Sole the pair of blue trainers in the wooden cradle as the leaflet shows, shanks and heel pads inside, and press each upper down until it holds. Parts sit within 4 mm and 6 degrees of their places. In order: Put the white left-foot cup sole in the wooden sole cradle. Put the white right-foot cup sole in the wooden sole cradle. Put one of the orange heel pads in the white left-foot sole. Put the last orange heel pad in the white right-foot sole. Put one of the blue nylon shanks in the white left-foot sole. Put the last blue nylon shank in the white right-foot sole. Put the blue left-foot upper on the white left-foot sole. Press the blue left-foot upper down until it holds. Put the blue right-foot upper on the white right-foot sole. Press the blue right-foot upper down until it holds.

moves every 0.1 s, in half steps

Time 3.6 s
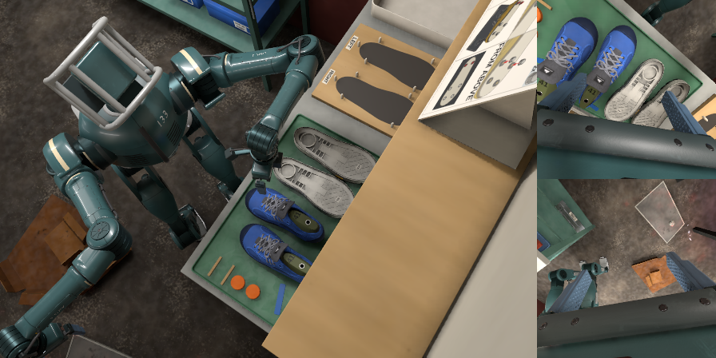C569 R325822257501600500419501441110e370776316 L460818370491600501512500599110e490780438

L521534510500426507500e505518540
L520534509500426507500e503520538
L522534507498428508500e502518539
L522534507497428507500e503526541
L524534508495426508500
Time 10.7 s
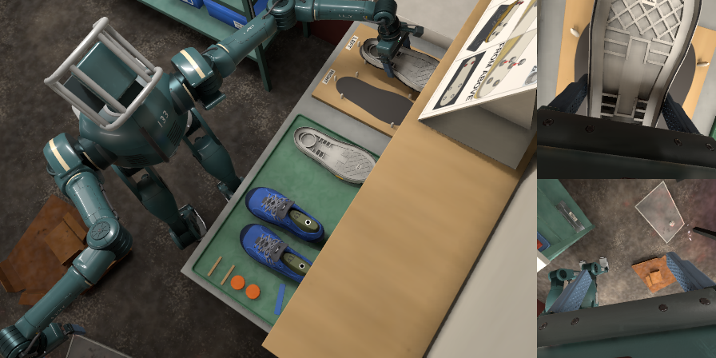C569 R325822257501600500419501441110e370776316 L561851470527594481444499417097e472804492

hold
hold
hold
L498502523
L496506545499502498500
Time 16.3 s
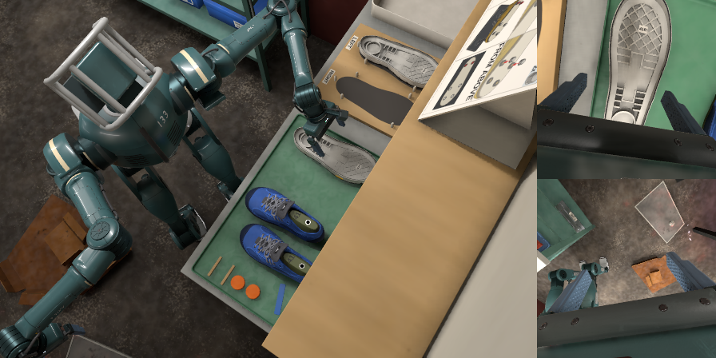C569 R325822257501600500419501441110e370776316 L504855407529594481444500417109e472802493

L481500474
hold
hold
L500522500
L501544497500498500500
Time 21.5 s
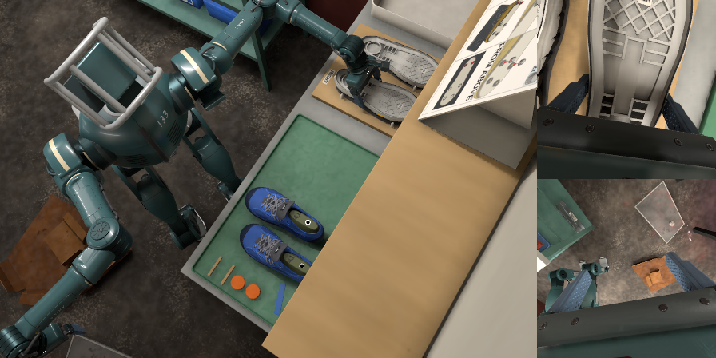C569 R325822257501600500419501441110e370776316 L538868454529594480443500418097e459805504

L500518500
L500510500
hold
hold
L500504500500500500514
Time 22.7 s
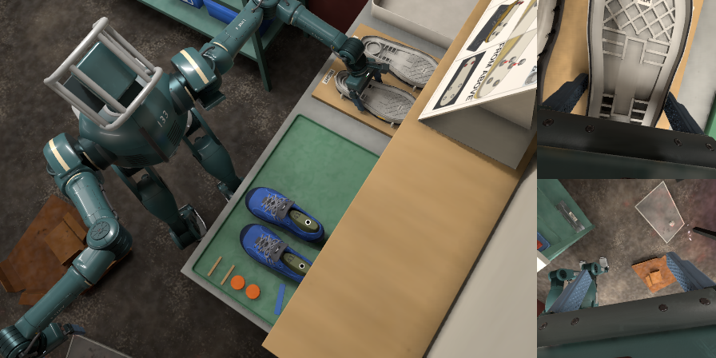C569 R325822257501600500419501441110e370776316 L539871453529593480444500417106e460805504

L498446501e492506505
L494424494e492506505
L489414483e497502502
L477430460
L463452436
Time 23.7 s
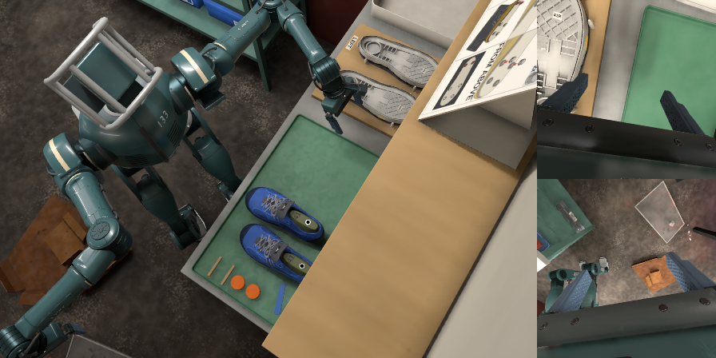C569 R325822257501600500419501441110e370776316 L517846419530593480444501417106e466803499

L426480383
L427480385
L427480385499500503500
L429478384
L428480382
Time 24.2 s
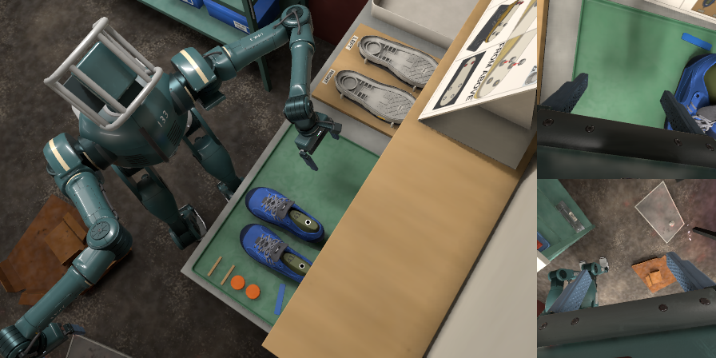C569 R325822257501600500419501441110e370776316 L498840389529594480444500417106e483799477

L428482382e550472372
L427486385e539474365
L429488384e525476359
L428494382e513480358
L428498382e498482358
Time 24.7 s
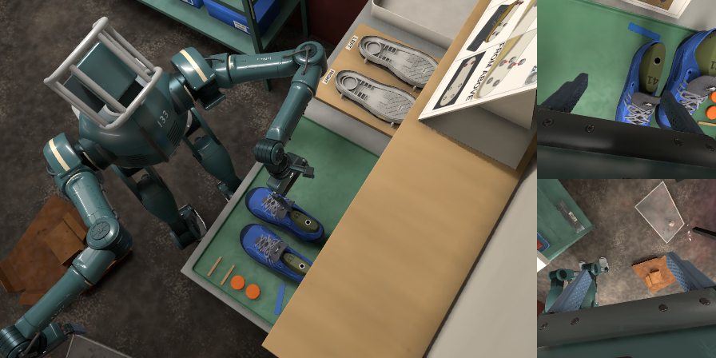C569 R325822257501600500419501441110e370776316 L479837357529594481444500417106e492793441

L426498383e484488358
L426500383e471488364
L426500383
L428498382
L428500382499500503500
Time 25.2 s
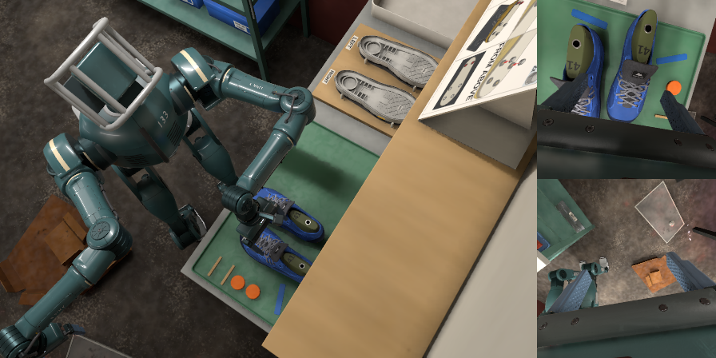C569 R325822257501600500419501441110e370776316 L459837326529594481444501417106e483790405

L430506386
L435516392
L443540406
L453570421
L467596438
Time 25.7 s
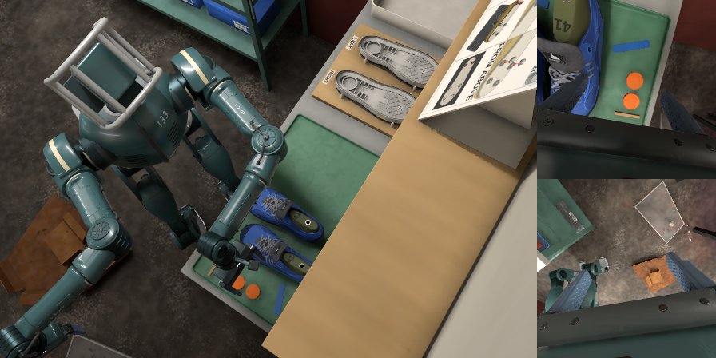C569 R325822257501600500419501441110e370776316 L443848302529594481444500417106e464794380

L478606455
L487592473
L494566483
L499536491
hold
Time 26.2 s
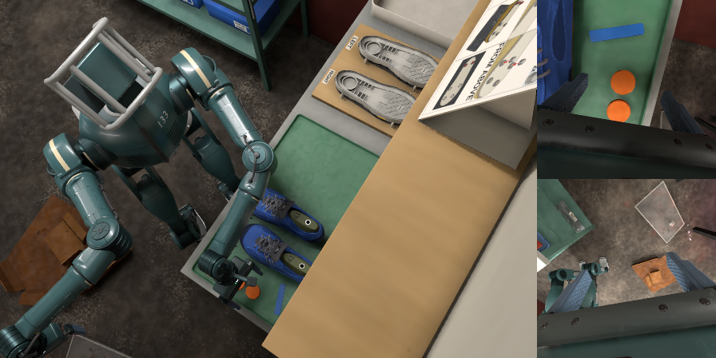C569 R325822257501600500419501441110e370776316 L440866296529594481444500417106e456805374

hold
hold
hold
L504506499502500499460
L506512498502500499460
L507520500500500500460
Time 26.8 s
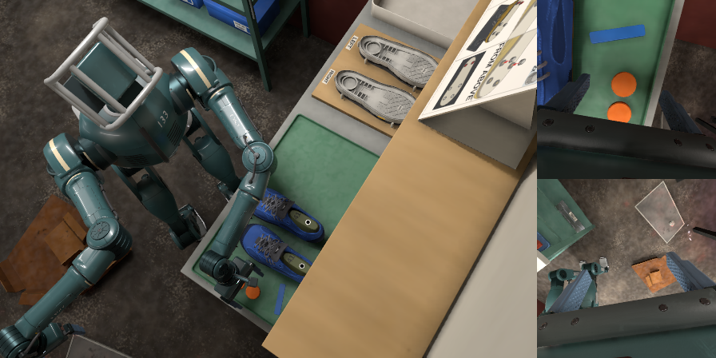C569 R325822257501600500419501441110e370776316 L441867296529594481444501417097e456806374

L509524499500500500460
L509524499500500500466
L503522498
L502518499
L502516499
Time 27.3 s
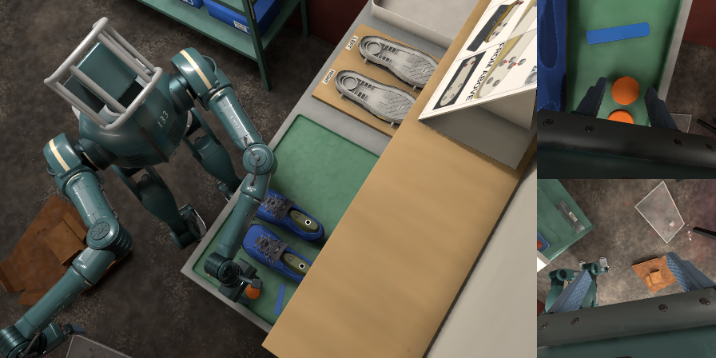C569 R325822257501600500419501441110e370776316 L442873296529594481444500417054e456809374

L503512501
L500510500
L500504500
hold
hold
L500500500500500500460
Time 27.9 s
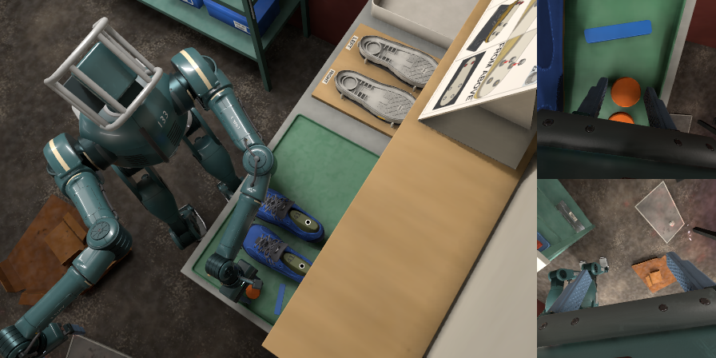C569 R325822257501600500419501441110e370776316 L442875296529594481444500417054e455810374

L500500500500500500460
L500500500500500500460
L500500500500500500460
L500500500500500500490
L500500500500500500490
L500500500500500500490
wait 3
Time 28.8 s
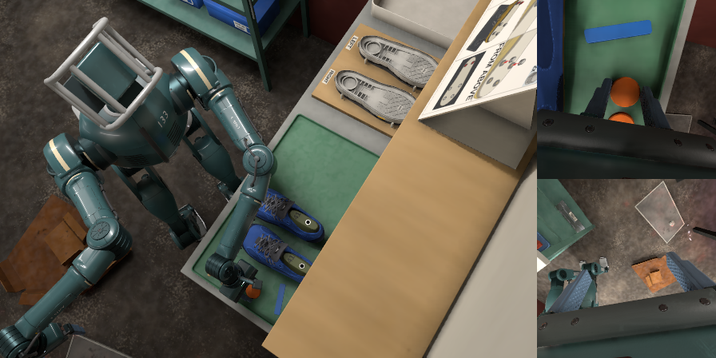C569 R325822257501600500419501441110e370776316 L442875296529594481444500417043e455810374

L501486502
L502460503
L507426514
L516400532
L526386550
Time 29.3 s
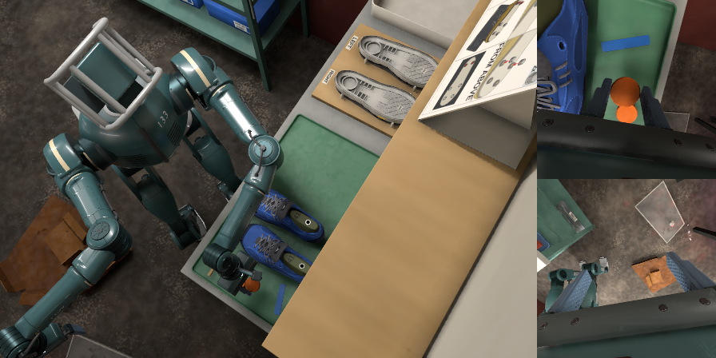C569 R325822257501600500419501441110e370776316 L445858300529594480444500417043e461803377

L534388566
L539402582503500501500
L548420595e568450582
L554444608e571464597
L559470619
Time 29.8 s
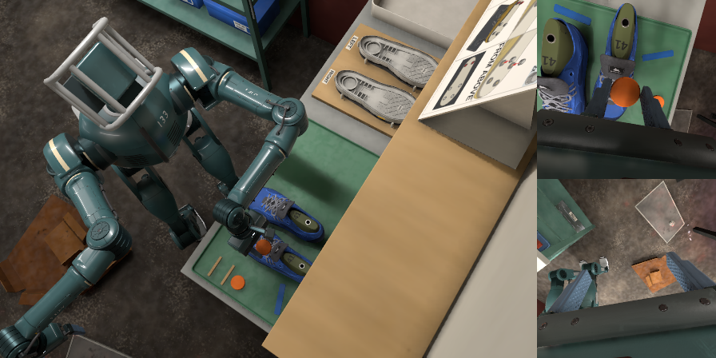C569 R325822257501600500419501441110e370776316 L455837321529594480444500417043e478789397

L561490623
L564500623
L564504623
L562506624
L562508624
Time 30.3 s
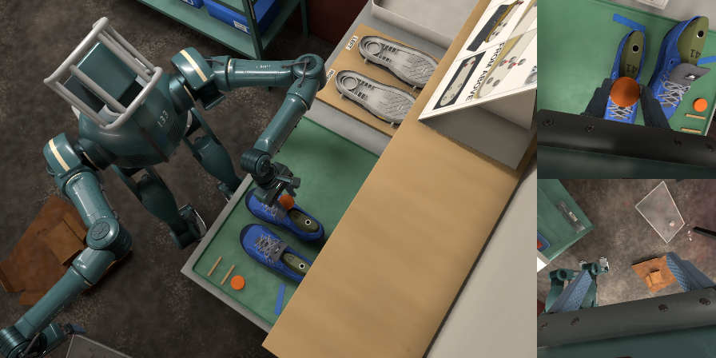C569 R325822257501600500419501441110e370776316 L473836356529594481444500417043e491792430

L562510624
L562514624
L562516624
L561518623
L561518623
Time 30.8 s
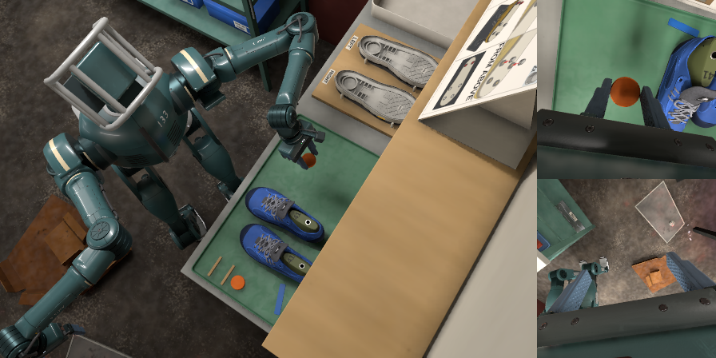C569 R325822257501600500419501441110e370776316 L490840389528594481444500417043e487798470

L563518622
L563518622
L561518620e412522600
L560516621501498497500e413524586
L560516621e416522569
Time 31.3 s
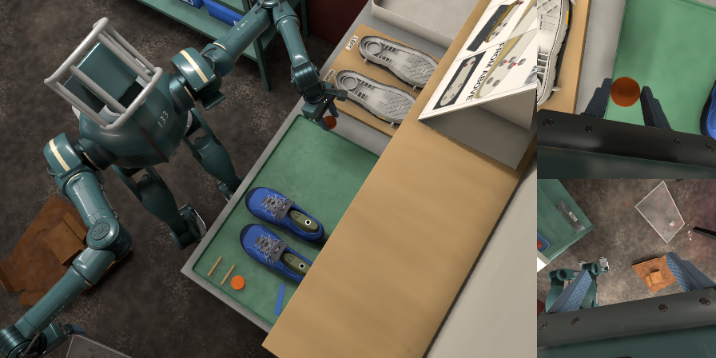C569 R325822257501600500419501441110e370776316 L506844421529594481444500417043e465804499

L563518622e425518554
L563518622
L560518621
L560516621e458510520
L560518621e470512512
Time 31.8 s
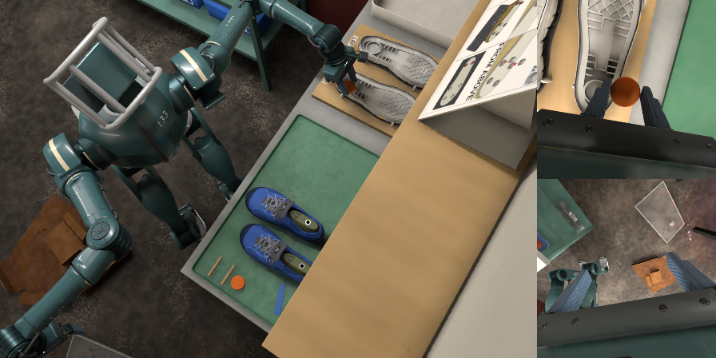C569 R325822257501600500419501441110e370776316 L523849453529594481444500417043e449807510

L563518622e481508508
L563518622e497500502
L561516620e508500497
L560516618e516504492
L554516605e527502487
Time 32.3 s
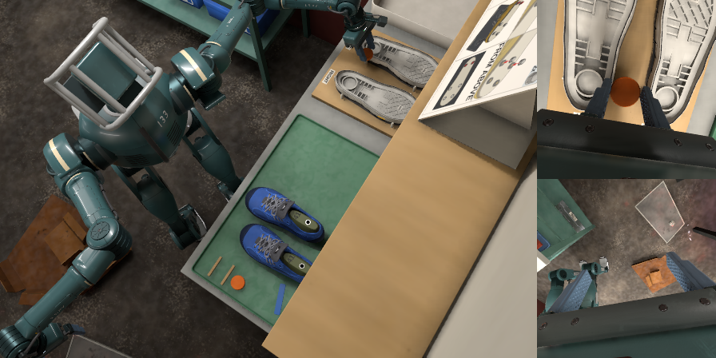C569 R325822257501600500419501441110e370776316 L537853482529594481444500417043e448808510

L544516586e529500486
L532522560e523502487
L520534535e518504491
L512534514e508504495
Le503502498
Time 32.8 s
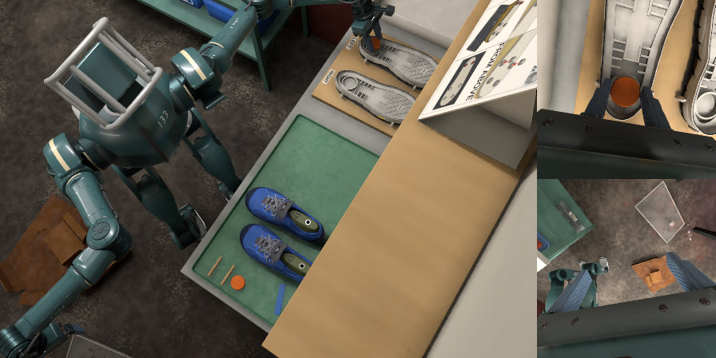C569 R325822257501600500419501441110e370776316 L545861497529594481444500417043e453809507

hold
hold
L500500500
L500506500
L499512498
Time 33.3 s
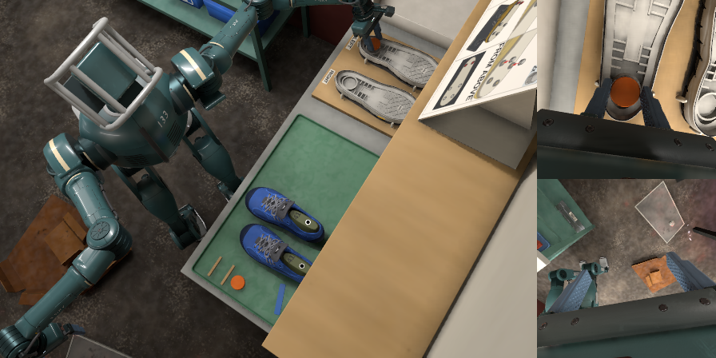C569 R325822257501600500419501441110e370776316 L545861497529594481444501417043e454809507

L499516496
L501518497
L502516499
L500516500
L500512500
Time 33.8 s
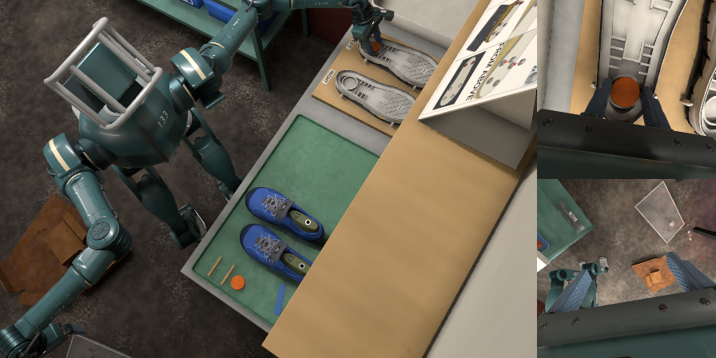C569 R325822257501600500419501441110e370776316 L545866497529594481444500417043e454810507

hold
hold
L500502500500498500515
L500502500500498500508
hold
hold
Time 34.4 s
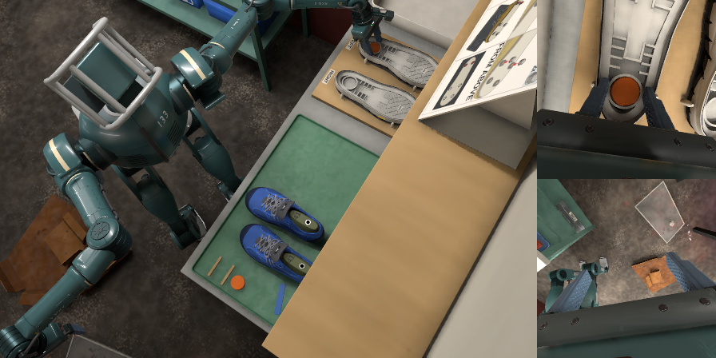C569 R325822257501600500419501441110e370776316 L545866497529594481445500416050e454810507

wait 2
L499496498
L499476498
L498452497e497496502
L491436482e493496504
L485436462
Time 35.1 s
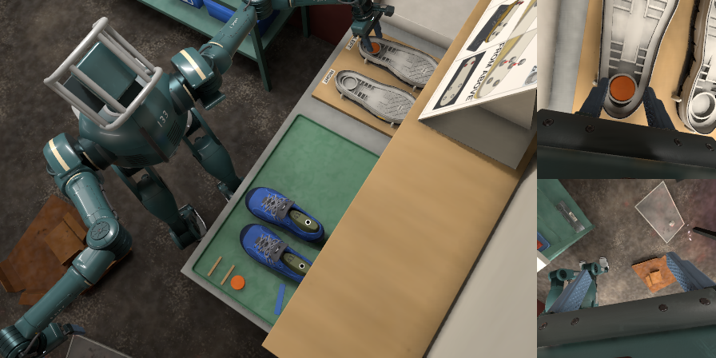C569 R325822257501600500419501441110e370776316 L544857495529594481445500416051e453809508

L473454436
L463474417
L453484399e482500509
L446488385e487502506
L441488381e497496502
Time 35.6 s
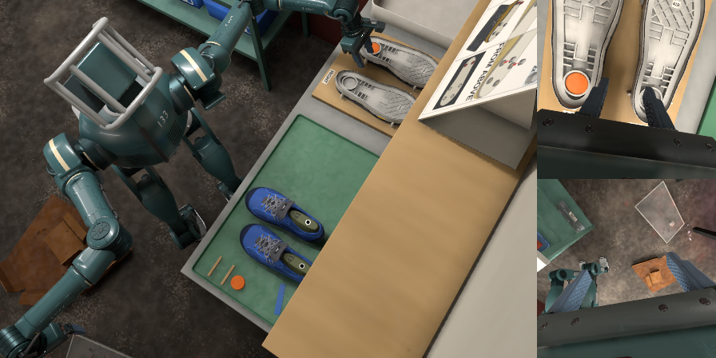C569 R325822257501600500419501441110e370776316 L535850475529594482445501416051e448808510

L440488382e505496497
L437490381499502503500e516498492
L439488380
L435492382
L435488382e543490479
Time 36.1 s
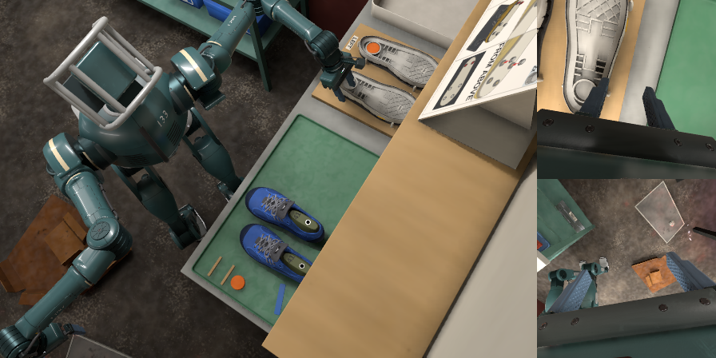C569 R325822257501600500419501441110e370776316 L517846441529594482445501417051e453805508

L433490386e555494467
L433488386e566492455
L432488384e574488442
L430488386
L431488387
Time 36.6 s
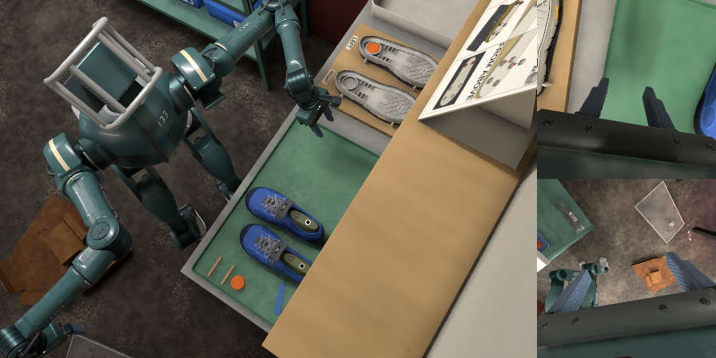C569 R325822257501600500419501441110e370776316 L499843411529594482445501417051e471802494

L430490388
L430488388
L428488389
L427490388498500501500
L427490388e539472355
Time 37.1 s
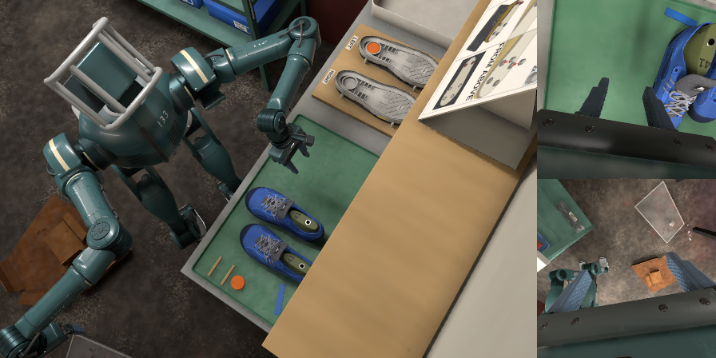C569 R325822257501600500419501441110e370776316 L479840381529594482445501417051e490797461

L427492388
L428494389
L428500389499502503500
L427504388
L428512389e466494367
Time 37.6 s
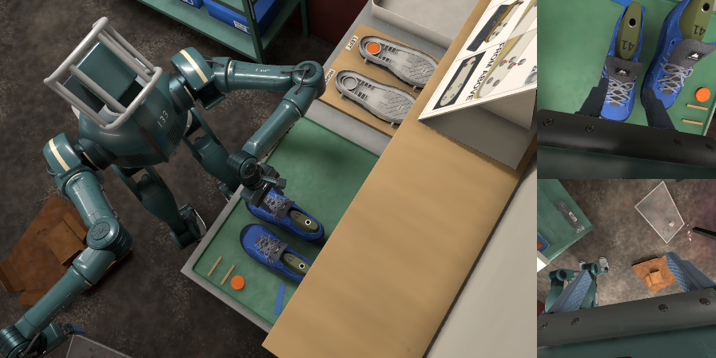C569 R325822257501600500419501441110e370776316 L462839355528594482445501417051e490792422

L429524391e454498375
L430536393
L434546395
L438554397
L440562401
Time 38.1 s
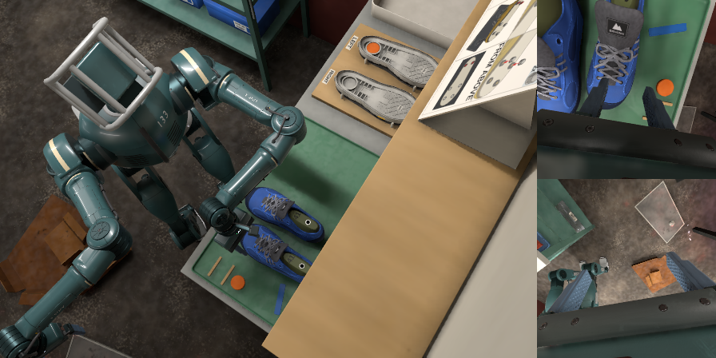C569 R325822257501600500419501441110e370776316 L442849324528594482445501417051e475796391

L443566406
L449568414
L462556434
L475542454
L490522478
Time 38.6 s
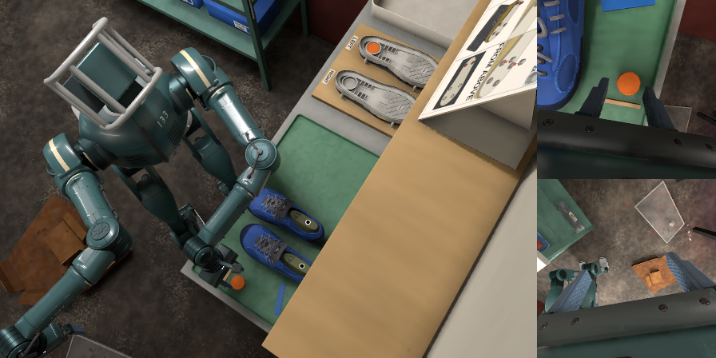C569 R325822257501600500419501441110e370776316 L429864304528594482444501417051e457804375

L500508493
hold
hold
L503516498
L507530496
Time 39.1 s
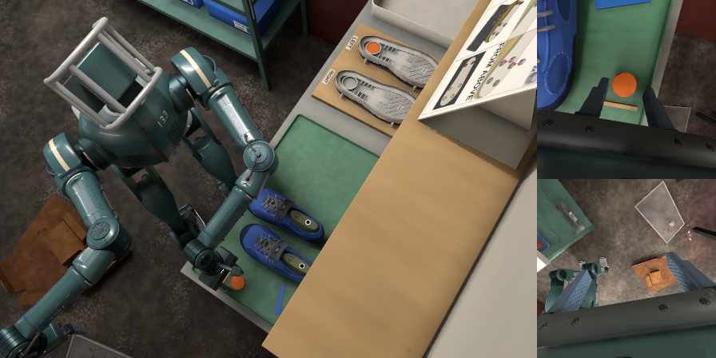C569 R325822257501600500419501441110e370776316 L429867303528594481444500417051e457806375

L507536496
L505534497
L503528498
L500522500
L500510500
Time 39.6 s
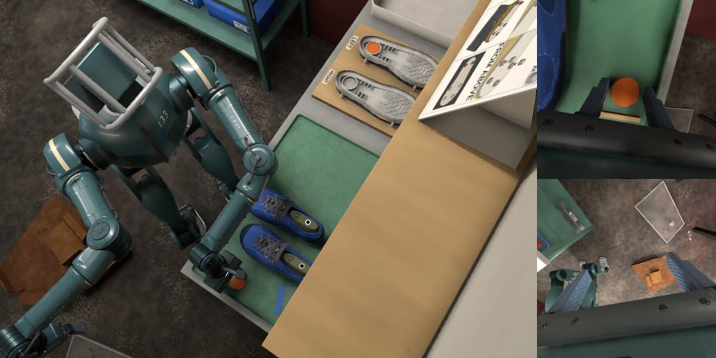C569 R325822257501600500419501441110e370776316 L430875302528594481444500417051e456810375

hold
hold
L500500500500500500460
L500500500500500500460
L500500500500500500460
L500500500500500500490
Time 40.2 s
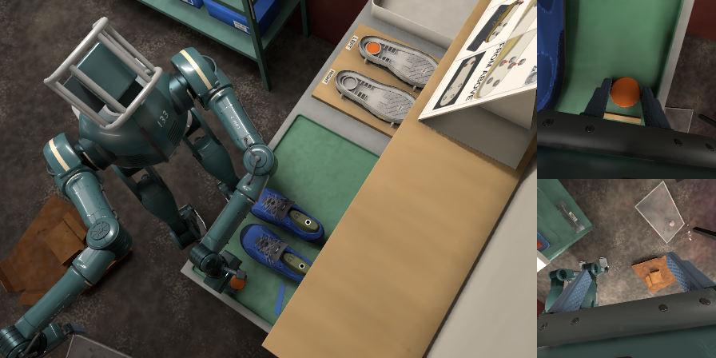C569 R325822257501600500419501441110e370776316 L430875302528594481444500417043e456810375

L500500500500500500490
L500500500500500500490
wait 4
L501486502500502500500
L502460503
L505434518500506500500
L511420543500514500500
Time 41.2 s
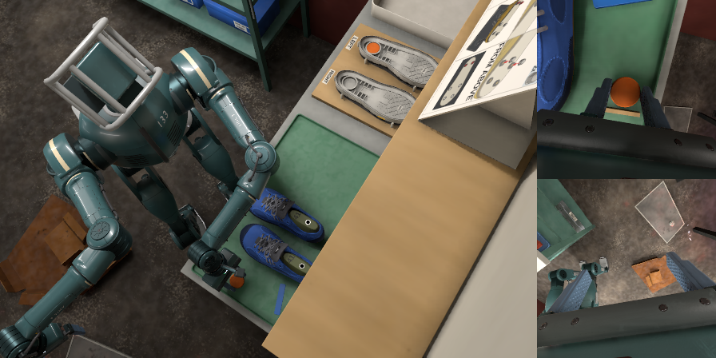C569 R325822257501600500419501441110e370776316 L431868304528594480442500418043e459806376

L522418567500524500500
L532426589500532500500
L540434605502538499500e586456595
L547444613502542499500
L553452614503542501500
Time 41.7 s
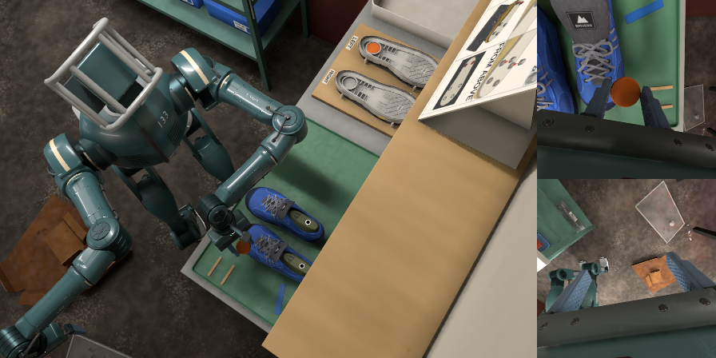C569 R325822257501600501419501441110e369777316 L438850324522594473423500436043e480795398

L558458615503542501500
L563466614502542499500
L567476614502540499500
L570486614502536499500e521508668
L573498615502532499500e502512675
